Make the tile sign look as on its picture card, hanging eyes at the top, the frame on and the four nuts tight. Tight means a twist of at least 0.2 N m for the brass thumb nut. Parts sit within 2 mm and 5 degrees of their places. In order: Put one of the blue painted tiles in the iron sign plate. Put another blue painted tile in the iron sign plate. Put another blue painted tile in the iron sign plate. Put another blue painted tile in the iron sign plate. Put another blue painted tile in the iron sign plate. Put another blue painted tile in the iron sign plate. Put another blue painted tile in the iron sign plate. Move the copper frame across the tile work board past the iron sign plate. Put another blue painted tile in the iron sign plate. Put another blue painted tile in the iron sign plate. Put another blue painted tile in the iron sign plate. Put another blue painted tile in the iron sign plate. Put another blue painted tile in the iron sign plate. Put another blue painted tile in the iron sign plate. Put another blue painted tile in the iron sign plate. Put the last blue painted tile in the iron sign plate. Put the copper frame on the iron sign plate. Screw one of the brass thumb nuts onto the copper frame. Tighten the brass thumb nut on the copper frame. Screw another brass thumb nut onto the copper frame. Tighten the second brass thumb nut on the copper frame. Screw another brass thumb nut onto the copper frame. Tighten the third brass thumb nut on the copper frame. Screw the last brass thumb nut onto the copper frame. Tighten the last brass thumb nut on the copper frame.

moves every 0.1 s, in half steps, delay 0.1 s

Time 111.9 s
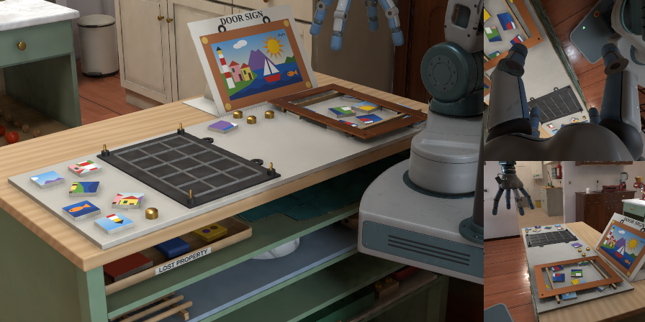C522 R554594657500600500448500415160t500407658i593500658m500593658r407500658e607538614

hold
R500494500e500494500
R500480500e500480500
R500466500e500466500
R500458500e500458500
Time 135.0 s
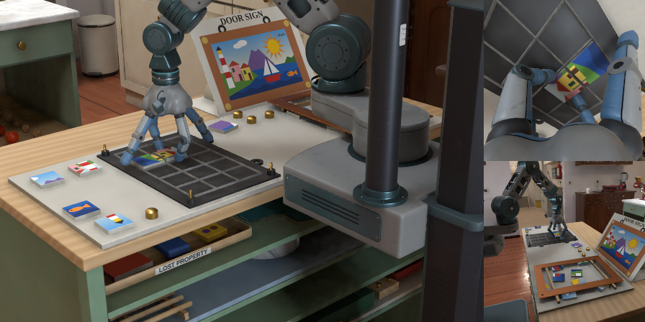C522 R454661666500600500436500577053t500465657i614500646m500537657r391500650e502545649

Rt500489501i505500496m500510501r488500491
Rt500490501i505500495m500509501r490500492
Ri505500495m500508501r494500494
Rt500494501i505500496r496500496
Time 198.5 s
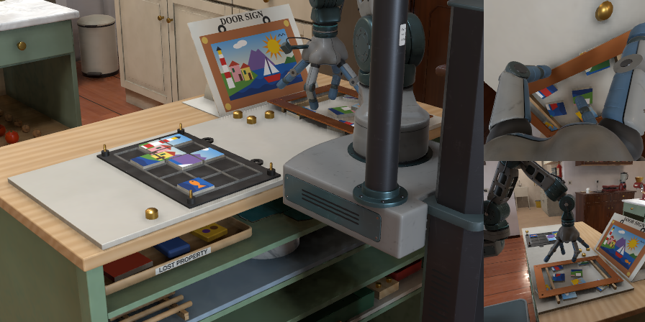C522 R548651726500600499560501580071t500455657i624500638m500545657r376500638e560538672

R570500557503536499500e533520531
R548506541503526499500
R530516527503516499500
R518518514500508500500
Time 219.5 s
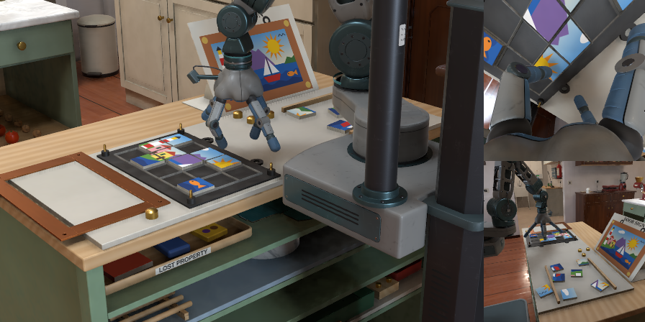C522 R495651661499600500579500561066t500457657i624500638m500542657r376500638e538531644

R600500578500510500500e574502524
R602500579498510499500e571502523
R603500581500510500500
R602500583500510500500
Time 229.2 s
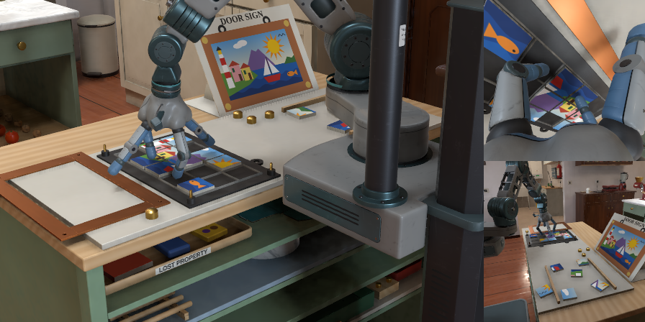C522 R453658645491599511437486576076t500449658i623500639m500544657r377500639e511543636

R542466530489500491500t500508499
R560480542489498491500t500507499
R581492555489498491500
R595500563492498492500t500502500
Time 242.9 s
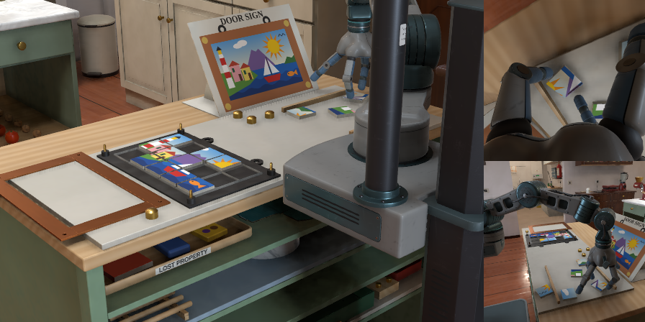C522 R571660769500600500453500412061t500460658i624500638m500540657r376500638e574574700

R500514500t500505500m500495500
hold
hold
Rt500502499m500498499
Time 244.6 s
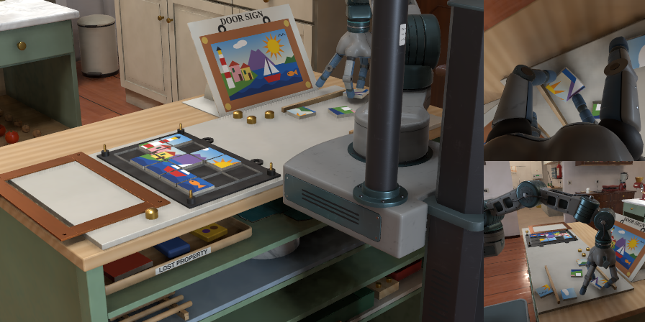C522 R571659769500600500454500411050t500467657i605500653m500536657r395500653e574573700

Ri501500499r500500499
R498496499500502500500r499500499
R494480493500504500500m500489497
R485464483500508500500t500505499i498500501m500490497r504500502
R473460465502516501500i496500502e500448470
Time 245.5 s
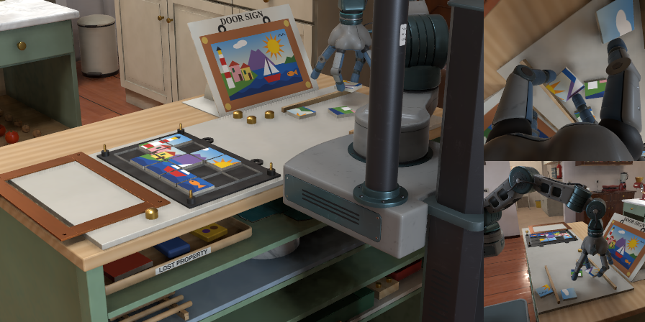C522 R563651758499600502438501421050t500467657i602500654m500536657r398500654e573559691

R419500393500546504500i499500500r503500501
R420500391498548504500i497500501m500492498
R418500390498548504500
R417498392498546504500
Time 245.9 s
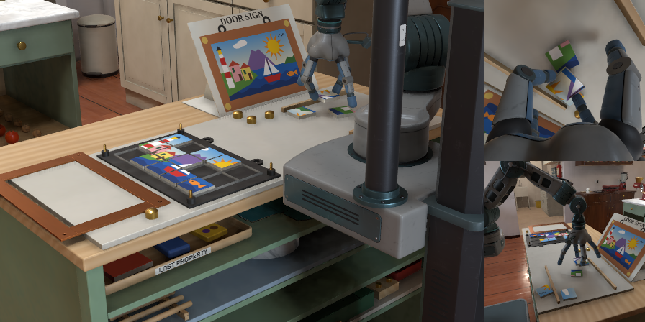C522 R546651737498600504416500446050t500466657i599500655m500536657r402500656e567546678

R415496391500546506500
R418496390500548506500
R418498390498548506500
R419500393498548506500e470482453
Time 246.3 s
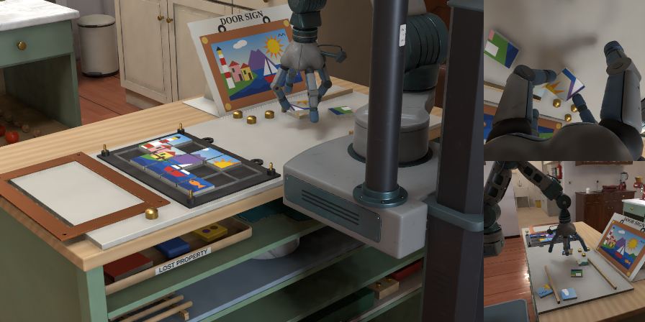C522 R528651714496600506403497477050t500467657i597500656m500536657r403500656e560538665

R418500395498548506500e471486455
R421498394498548506500
R417500392498546506500
R417500392498546506500
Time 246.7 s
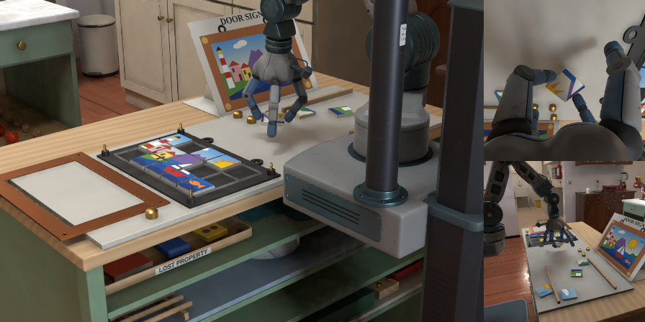C522 R511651692494600507401493512050t500467657i597500656m500536657r403500656e554534655

R417498392500548506500
R417500392499548508500
R418502395497546507500
R423504399497546507500
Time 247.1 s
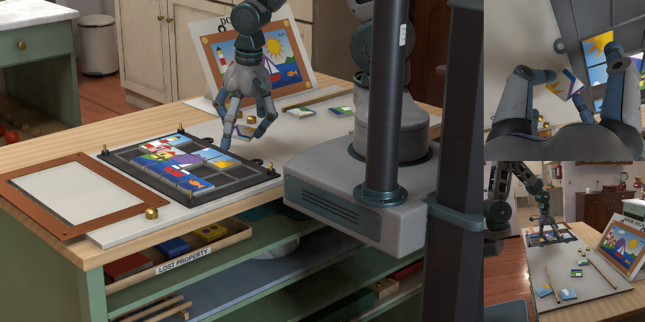C522 R494651669493599510411489545050t500467657i597500656m500536657r403500656e544532646

R427502405498542506500
R439500418498536506500
R451500434498528506500
R467510458498518504500
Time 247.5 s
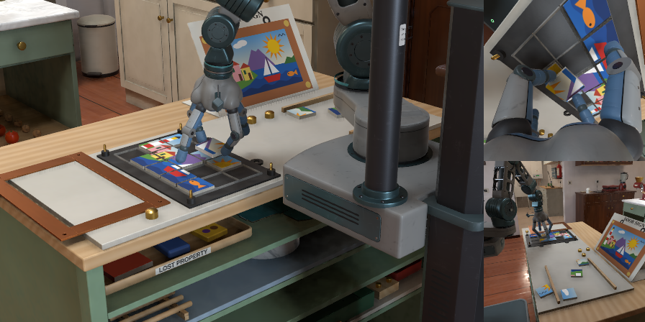C522 R479651650492599511429487569050t500467657i597500656m500536657r403500656e532533639

R478520474498510504500
R489522489499506502500e482514497
R497516497
R502508501
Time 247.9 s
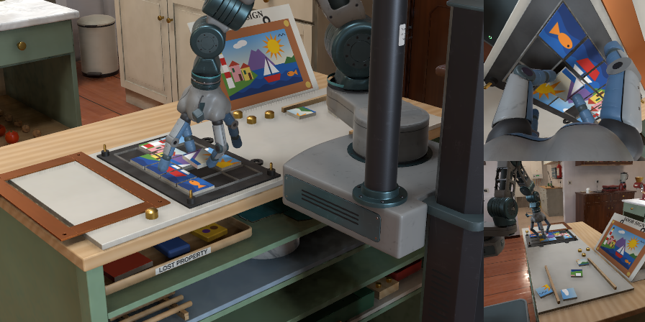C522 R473655643491599511437486576050t500467657i597500656m500536657r403500656e525535636

hold
hold
hold
hold
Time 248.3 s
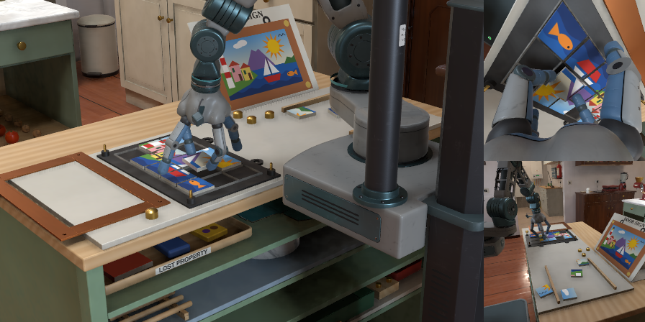C522 R473656643491599511437485576050t500467657i597500656m500536657r403500656e525535636

R504510500t500504499
R507518499t500503499i502500499m500493498r498500499
R504520500i504500498m500494498r496500498
R500514500t500503499i506500497m500495499r494500497
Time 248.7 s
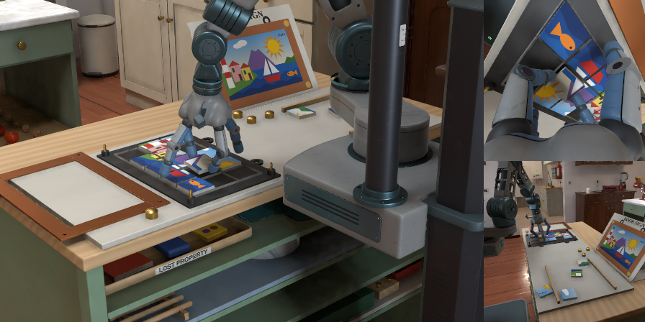C522 R474658643491599511437486576050t500467657i597500656m500536657r403500656e524536636

R500508500t500503499i507500497r493500497
R500506500i506500497m500496499r493500497
Ri505500497r494500497
Rt500502499i504500497
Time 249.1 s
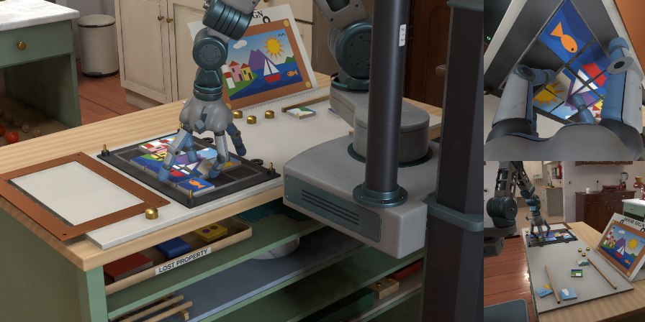C522 R474660643491599511437486576051t500467657i605500652m500537657r395500652e522537636

Ri504500498r497500498
Ri503500498
hold
Rt500501500m500498499
Rt500500501i499500501m500501500r501500501
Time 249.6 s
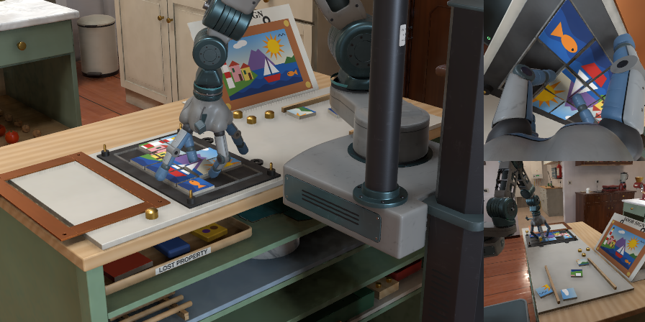C522 R474660643491599511437486576051t500467657i610500649m500537657r391500650e522537636

Rt500498500m500502500
Rt500495500m500504500
Rt500491500i504500497m500505500r496500497
Rt500489501i509500493r491500493
Rt500489501i512500491r490500492
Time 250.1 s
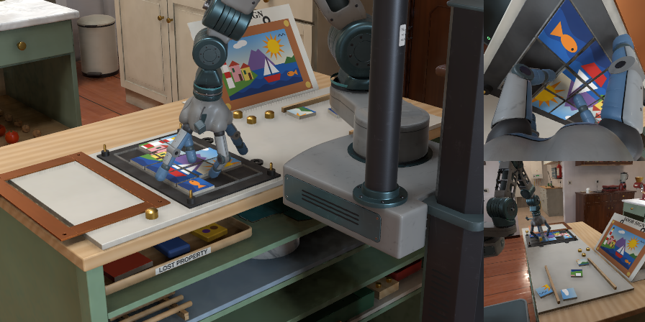C522 R474660643491599511437486576057t500464656i609500650m500541658r391500650e522537636

Rt500490501i510500492r490500492
R503496499t500490501i507500495r492500494
R503486499i504500496
R503472503498502499500t500496501r497500497
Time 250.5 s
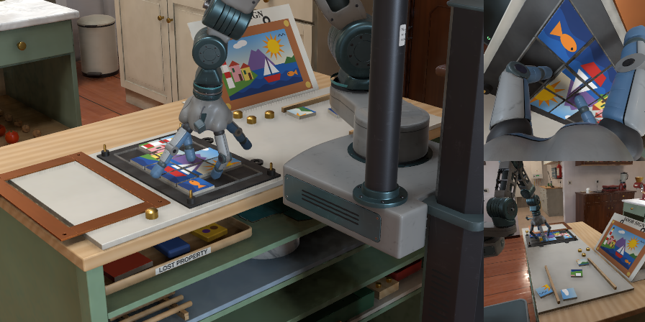C522 R474660643491599511437486576069t500455657i621500640m500543658r379500641e523537636

R505460513493506495500t500503500
R515462528490514494500t500506500
R525474545488522493500
R539486568488532493500
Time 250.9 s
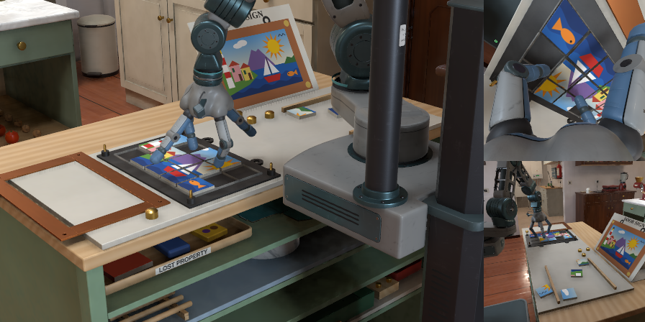C522 R476653646494600507440490580070t500454657i624500638m500543658r376500638e528534638

R549494590488542493500
R559500602492548494500
R563500608495552496500
R565500609498554499500
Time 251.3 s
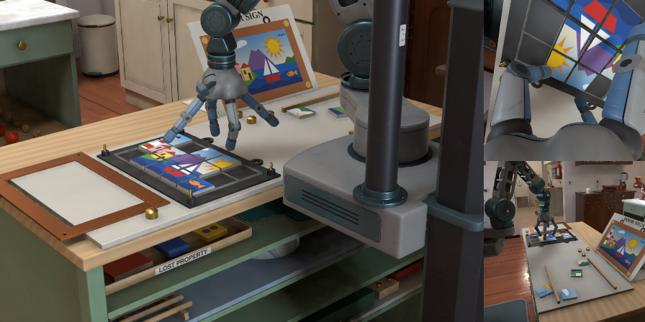C522 R486651663499600500465500594068t500456657i624500638m500543658r376500638e535534647

R567500610500556500500
R569500611503556499500
R567500610503554499500
R569500611500554500500
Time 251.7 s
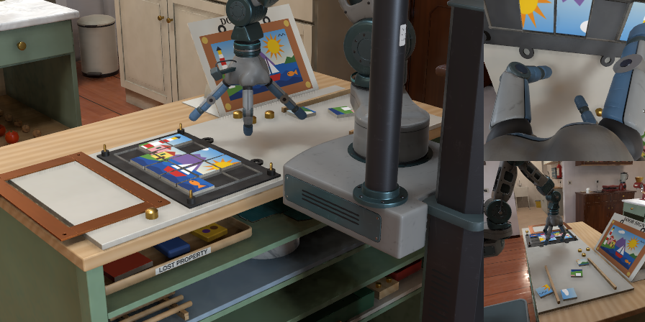C522 R500651686500600500504501600068t500456657i624500638m500543658r376500638e542535656

R569500611500556500500e533518551
R569500611501556498500
R566500612503554499500
R563500610502552501500
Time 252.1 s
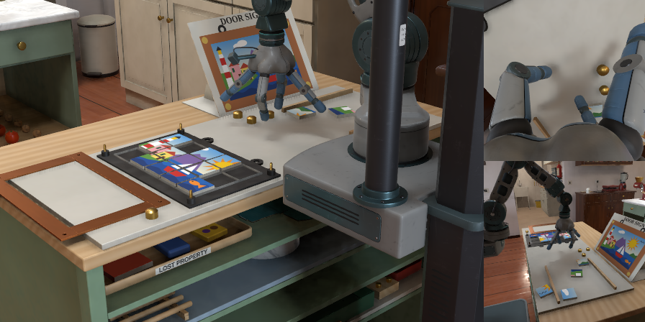C522 R515651709500600499543501590068t500456657i624500638m500543658r376500638e548539666

R561500603502550501500
R556504590502546501500
R546512573503538499500
R534520555503528499500
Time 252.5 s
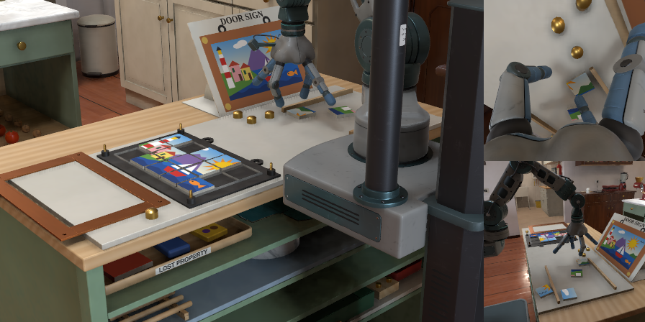C522 R528651730500600499573501569068t500456657i624500638m500543658r376500638e552544677

R520526534500516500500
R512522518500508500500
R504512506
hold
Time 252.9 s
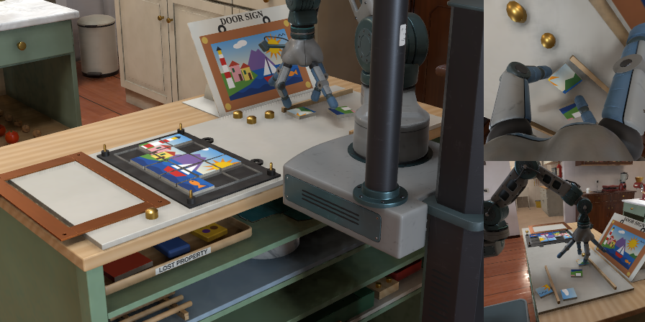C522 R533656739500600499582501557068t500456657i624500638m500543658r376500638e553549684

R498500499
hold
R500504500t500506500m500495500
R498520499t500510500
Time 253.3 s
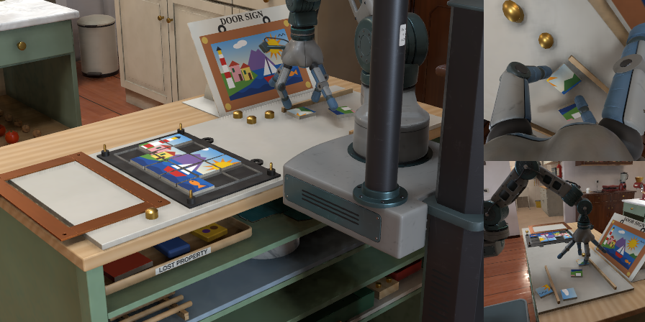C522 R533656739500600499582500557068t500456657i624500638m500543658r376500638e553549684

R499538497502502501500t500505500m500495500
R498538499t500505500m500495500
R498528499m500495500
R500514500500500500500t500503499m500496499
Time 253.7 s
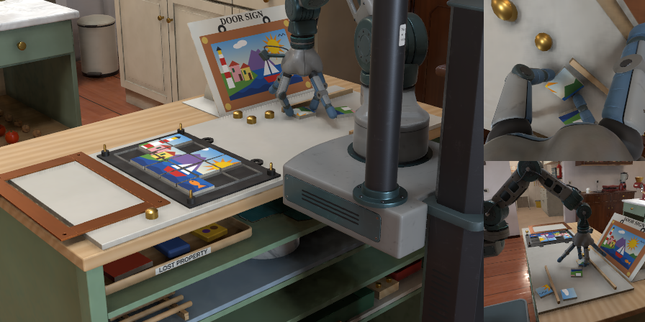C522 R533662738500600500583500556055t500464657i624500638m500538658r376500638e552552686

Rt500507498i497500502m500490497r503500502
Rt500511497i494500506m500484495r506500506
Rt500511497i493500506m500484495r507500506
Ri493500505r507500505
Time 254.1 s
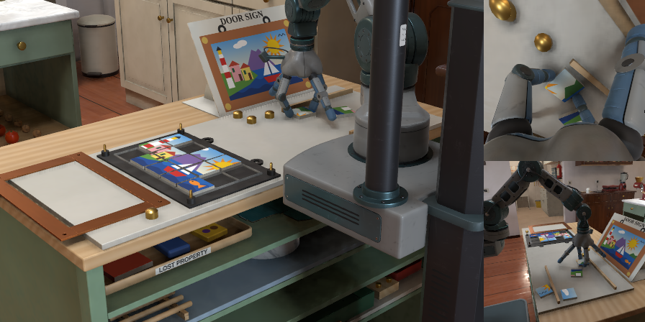C522 R532663738500600500582500557051t500465657i621500641m500536657r379500640e552552686

R501510503t500508497i493500505m500488496r507500505
R501506503t500508498i493500505m500489497r507500505
R501502503t500507498i493500505m500490497r507500505
R502500501i493500505m500491498r507500505
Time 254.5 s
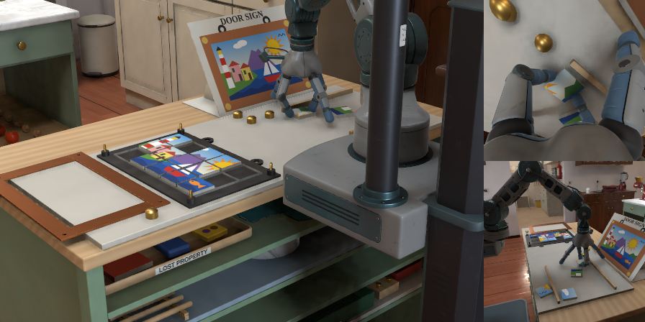C522 R532663738500600500583501556050t500466657i613500647m500535656r387500647e552552686

R502492501t500506498i493500504m500492498r507500504
R502480501i493500504r507500504
R499476502t500505499
R500486500i495500503r506500503
